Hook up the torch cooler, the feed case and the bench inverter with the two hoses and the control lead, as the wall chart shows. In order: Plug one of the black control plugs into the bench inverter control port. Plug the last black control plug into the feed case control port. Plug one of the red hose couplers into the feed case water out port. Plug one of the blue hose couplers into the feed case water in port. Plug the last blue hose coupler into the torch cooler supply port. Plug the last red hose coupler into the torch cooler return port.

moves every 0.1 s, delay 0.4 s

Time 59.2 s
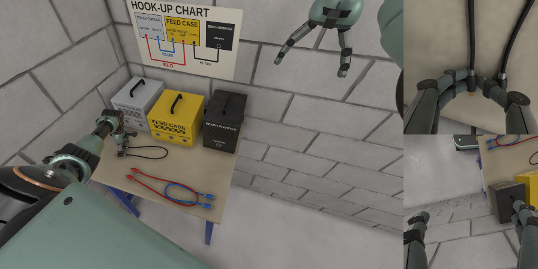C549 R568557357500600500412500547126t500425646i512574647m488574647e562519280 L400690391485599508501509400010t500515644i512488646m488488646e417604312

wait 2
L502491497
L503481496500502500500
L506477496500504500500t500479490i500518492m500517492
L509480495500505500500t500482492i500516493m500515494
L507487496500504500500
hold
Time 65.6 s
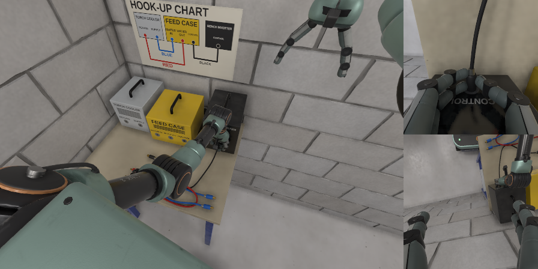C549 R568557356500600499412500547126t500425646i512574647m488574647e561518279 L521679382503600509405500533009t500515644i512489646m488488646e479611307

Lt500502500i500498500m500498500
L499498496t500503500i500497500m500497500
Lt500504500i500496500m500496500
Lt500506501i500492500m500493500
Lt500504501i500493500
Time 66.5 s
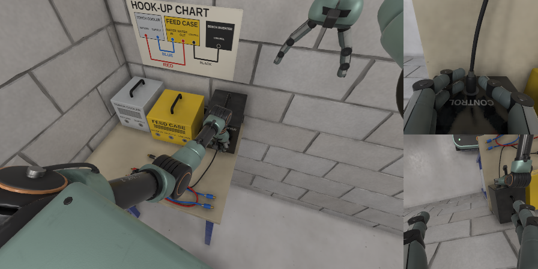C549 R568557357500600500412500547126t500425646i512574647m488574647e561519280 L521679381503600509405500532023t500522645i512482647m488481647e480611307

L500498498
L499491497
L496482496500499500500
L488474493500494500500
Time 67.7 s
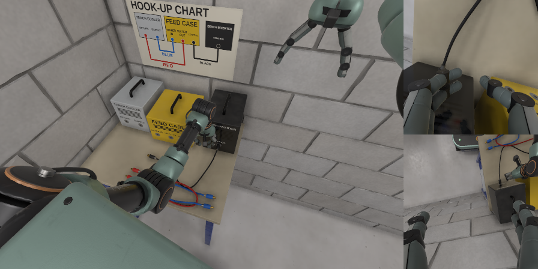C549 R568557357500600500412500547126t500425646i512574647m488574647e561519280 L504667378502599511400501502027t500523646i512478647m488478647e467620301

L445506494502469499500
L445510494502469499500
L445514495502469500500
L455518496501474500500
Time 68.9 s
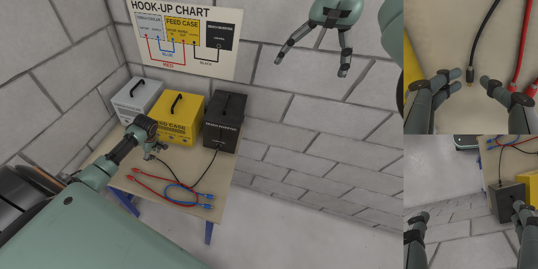C549 R569557357500600500412500547126t500425646i512574647m488574647e562519280 L444680373491599513461508408027t500523646i512478647m488478647e417617292

L495511504501500501500
L495515504
L496516504
L497515503
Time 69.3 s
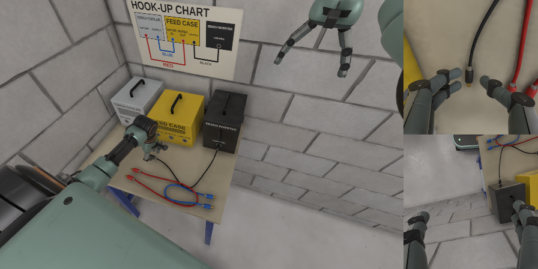C549 R569557357500600500412500547126t500425646i512574647m488574647e562519280 L443681373490599513461509408027t500523646i512478647m488478647e417617292

L498511500
L499506499
hold
hold
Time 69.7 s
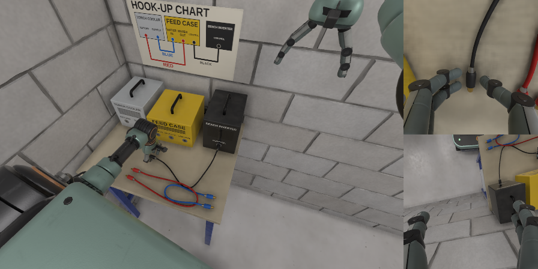C549 R569557357500600500412500547126t500425646i512574647m488574647e562519280 L441688375490599514461509408027t500523646i512478647m488478647e419618293

Lt500502501
Lt500497501i500505500m500504500
Lt500496501m500505500
Lt500496500i500505500m500505500
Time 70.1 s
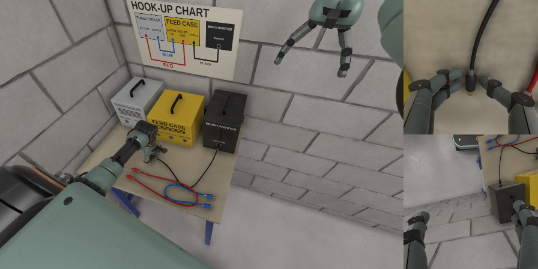C549 R568557357500600500412500547126t500425646i512574647m488574647e561519281 L441690376489598514461509408026t500522645i512478647m488478647e421618294

Lt500495500i500506500m500505500
Lt500495500i500505500m500505500
Lt500495500i500506500m500505500
Lt500501500i500501500m500502500
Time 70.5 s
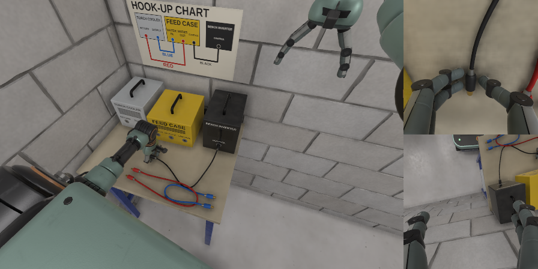C549 R568557357500600500412500547126t500425646i512574647m488574647e561519281 L441690376489599514461508408023t500521646i512482647m488481647e421618294

Lt500490496i500508497m500508497
Lt500479490i500516492m500516493
L500502499t500471484i500522488m500521489
Lt500473486
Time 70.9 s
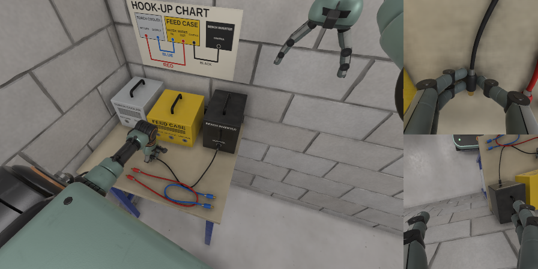C549 R568557357500600500412500547126t500425646i512574647m488574647e561519281 L441690376489599514461508408014t500517646i512487647m488486647e421618294

Li500521490
hold
hold
hold
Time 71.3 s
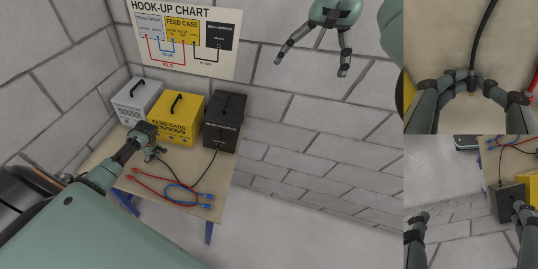C549 R568557357500600500412500547126t500425646i512574647m488574647e561519280 L441690376490598514461509408010t500515644i512488646m488488646e421618294

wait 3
L499492498
L499483498500501500500
L499478498500502500500t500479490i500517492m500516493
L501480496500503500500t500482492i500515494m500514494
L501486497
hold
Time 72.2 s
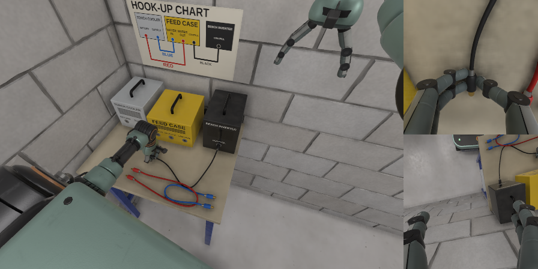C549 R568557357500600500412500547126t500425646i512574647m488574647e561519280 L441690376490598514461509408010t500515644i512488646m488488646e420618293

hold
hold
hold
hold
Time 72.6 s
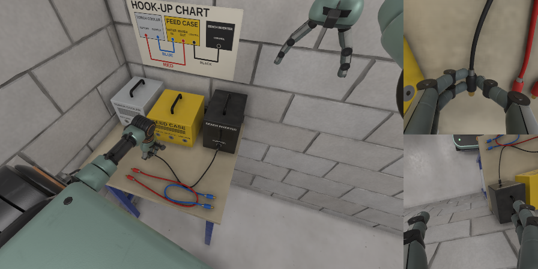C549 R568557357500600499412500547126t500425646i512574647m488574647e562519280 L441682375490598514458509410010t500515644i512488646m488488646e416616293

L502490497500504500500
L505481497500508500500
L511477497499516500500
L518476496498524500500
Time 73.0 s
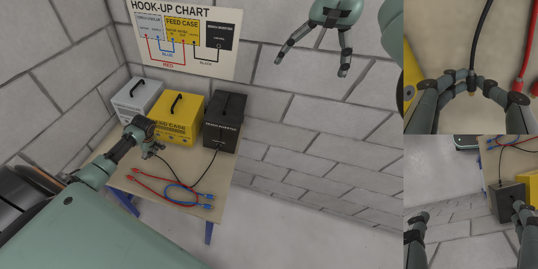C549 R569557357500600499412500547126t500425646i512574647m488574647e562519280 L441682375490598514458509410010t500515644i512488646m488488646e416616293

L521480497498528501500
L522486498498529501500
L523492497498530501500
L524495497498530501500
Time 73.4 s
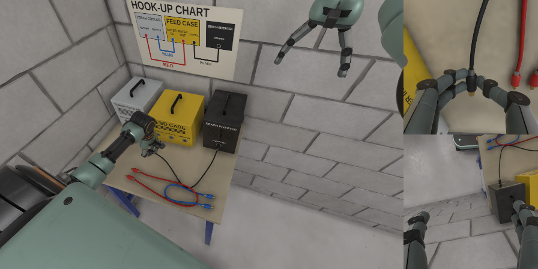C549 R569557357500600500412500547126t500425646i512574647m488574647e562519280 L442677375491599515450508414010t500515644i512488646m488488646e414615293

L524499497498530501500
L523502498498530501500
L523506497499530501500
L524509498499530502500
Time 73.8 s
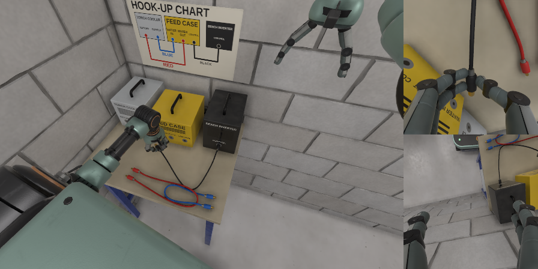C549 R569557357500600499412500547126t500425646i512574647m488574647e562519280 L453670374497599514415505448010t500515644i512488646m488488646e418616294

L524513502499529502500
L524514509500526502500
L520513516500519501500t500480491i500516493m500515494
L515509519500510501500t500477489i500519491m500517492
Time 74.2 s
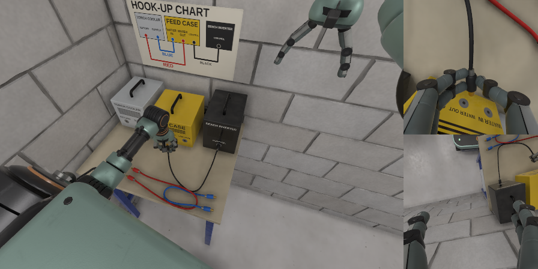C549 R568557357500600500412500547126t500425646i512574647m488574647e562519280 L462670373501599512401503485010t500515644i512488646m488488646e426620295

L509504517500504501500t500475487i500521490m500519491
L506502512500502500500t500474486i500522489m500520490
L502500506t500476488i500520490m500519491
Lt500482492i500516493m500514494
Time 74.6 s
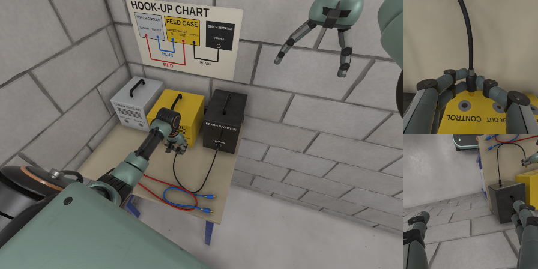C549 R568557357500600500412500547126t500425646i512574647m488574647e561519280 L473678377503600509404500528010t500515644i512488646m488488646e439622298

L500498498501500500500
hold
hold
hold
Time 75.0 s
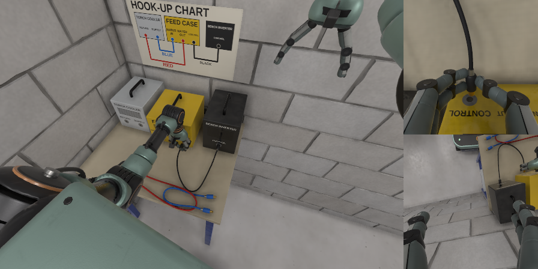C549 R568557357500600499412500547126t500425646i512574647m488574647e561519279 L476680383503600509405500532010t500515644i512488646m488488646e445620303

hold
L502498502
L504498504501501500500
L505498505501502499500
L503498505
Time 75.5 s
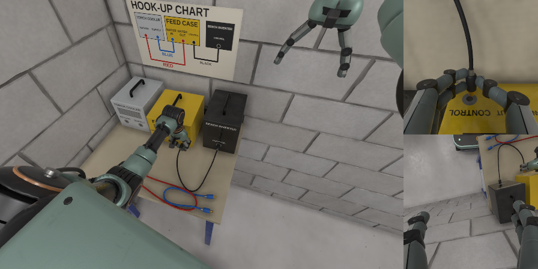C549 R568557357500600499412500547126t500425646i512574647m488574647e561519280 L476679383503599510405500532010t500515645i512488646m488488646e445620303

L502498505
L502499505
L503498508t500480491i500517492m500515494
L504497510t500478489i500519491m500517493
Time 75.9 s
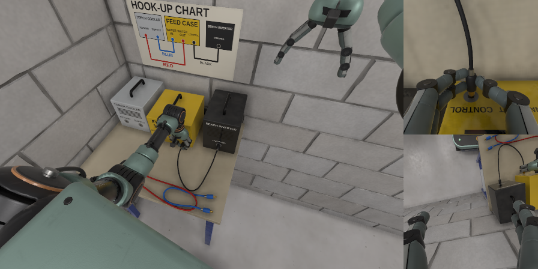C549 R568557357500600499412500547126t500425646i512574647m488574647e561519280 L477679385503599510406500533010t500515645i512488646m488488646e446619304

L504498512t500475487i500521489m500519491
L505497514t500474486i500522488m500520490
hold
Li500522489
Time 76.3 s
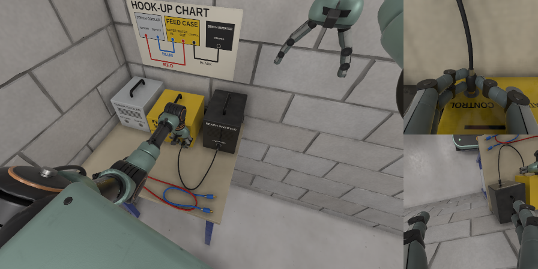C549 R568557357500600500412500547126t500425646i512574647m488574647e561519280 L478679388504599510406501534010t500515644i512488646m488488646e448618307

L502497505
L501496500
L500496497
L500497495
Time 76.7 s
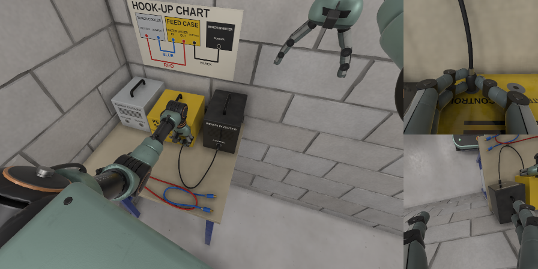C549 R568557357500600500412500547126t500425646i512574647m488574647e562519281 L479680391504600508406501534009t500515644i512488646m488488646e451616311

L500497495
Lt500476488i500519491m500518492
Lt500475486i500520490m500519491
Lt500474486i500521490
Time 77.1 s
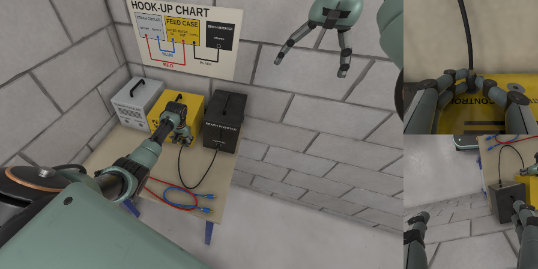C549 R569557357500600499412500547126t500425646i512574647m488574647e562519280 L479680389504599510406500534009t500515644i512488646m488488646e449617308

L500497496t500480490i500516492m500515493
Lt500493497i500506498m500505498
Lt500501500i500499500m500499500
Lt500502500i500498500m500498500
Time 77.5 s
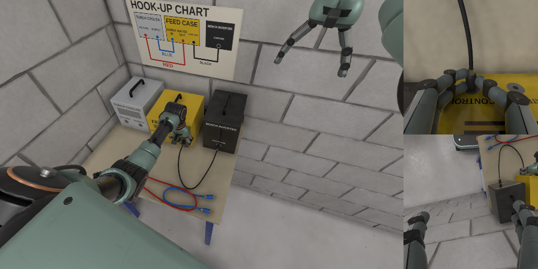C549 R568557356500600499412500547126t500425646i512574647m488574647e561518279 L478679388504599511406500534009t500515644i512488646m488488646e448617307

Lt500503500i500496500m500496500
Lt500504500i500495500m500495500
Lt500506500i500492500m500493500
Lt500504501m500494501
hold
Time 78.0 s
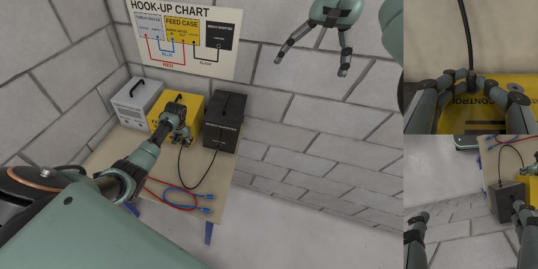C549 R568557357500600499412500547126t500425646i512574647m488574647e561518279 L478679388504599510406500534013t500517645i512487646m488487646e448617307

hold
hold
Lm500499500
L500497498
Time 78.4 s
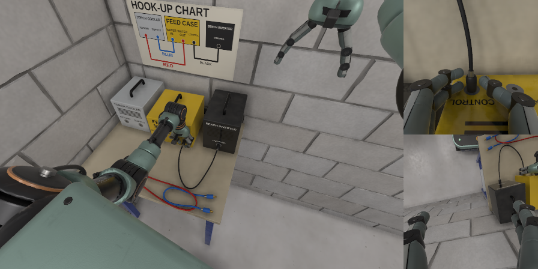C549 R568557357500600499412500547126t500425646i512574647m488574647e561519280 L478679388504599510406500534025t500522645i512480646m488481646e448617307

L499491497
L497483495500498500500
L490474489500493500500
L482470483500486500500
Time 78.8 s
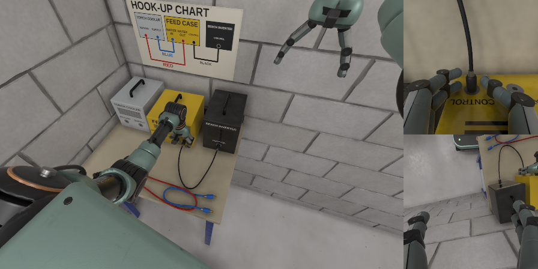C549 R568557357500600500412500547126t500425646i512574647m488574647e561519280 L478679388504599510406500534027t500523646i512478647m488479647e448617307

L470478476500476499500
L460488471500466498500
L455495469501462498500
L453498468501460498500
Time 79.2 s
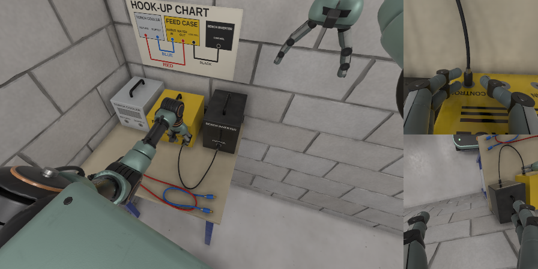C549 R568557357500600499412500547126t500425646i512574647m488574647e561519279 L475671385503599511403500526027t500523646i512478647m488478647e444618305

L454501468501460498500
L455503469502461498500
L455508469502460498500
L457514470502461499500
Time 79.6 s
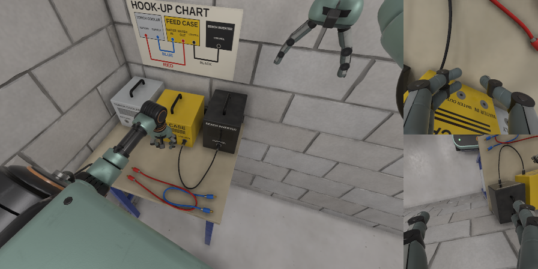C549 R568557357500600499412500547126t500425646i512574647m488574647e561519280 L457666373500599513403503476028t500523646i512478647m488478647e423618297

L464520475501467499500
L473522481501475499500
L483520489501485500500
L493515495500493500500
